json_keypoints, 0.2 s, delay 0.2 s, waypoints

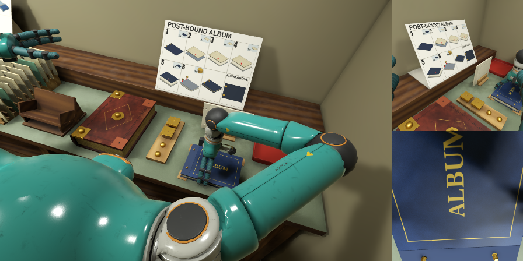R 399 -208 22, -1 0 -100, -100 0 1, 126, tips 0 -83 141, 12 81 142, -12 81 142. L 402 304 384, 63 -77 -7, -77 -63 3, 126, tips 0 75 145, 12 -74 147, -12 -74 147. Base. Camera -59 -245 676, 68 14 -72, 28 -96 7
{"right": {"points": [400.7, -207.9, 142.0, 472.1, -207.7, 21.0, 326.0, -207.6, 23.0], "thumb": [0.0, -82.6, 140.7], "index": [11.5, 80.8, 142.2], "middle": [-11.5, 80.6, 142.2]}, "left": {"points": [326.0, 396.1, 392.5, 345.4, 257.1, 386.2, 458.2, 349.9, 381.8], "thumb": [0.0, 75.1, 145.4], "index": [11.5, -74.1, 146.5], "middle": [-11.5, -74.1, 146.5]}, "base": [0.0, 0.0, 0.000]}

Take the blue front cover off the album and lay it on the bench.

{"right": {"points": [399.4, -207.5, 153.1, 471.9, -207.3, 32.8, 325.8, -208.4, 33.5], "thumb": [0.0, -61.2, 148.5], "index": [11.5, 64.4, 148.1], "middle": [-11.5, 64.2, 148.2]}, "left": {"points": [325.2, 395.6, 392.9, 344.7, 256.6, 386.6, 457.5, 349.4, 382.3]}, "base": [-0.4, -0.1, 0.000]}
